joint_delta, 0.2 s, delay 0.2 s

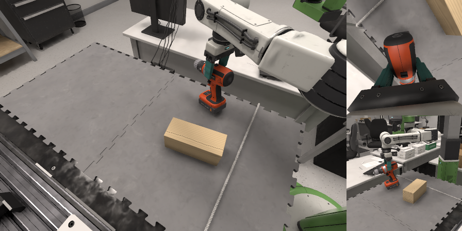R joints -120 96 89 108 -95 -89 -10, 506 379 177, 0 0 -100, -37 93 0, 56. Torso joints 396. Camera 49 649 574, 59 -14 -80, -23 -97 0

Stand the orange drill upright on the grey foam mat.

R486496503514505500501490
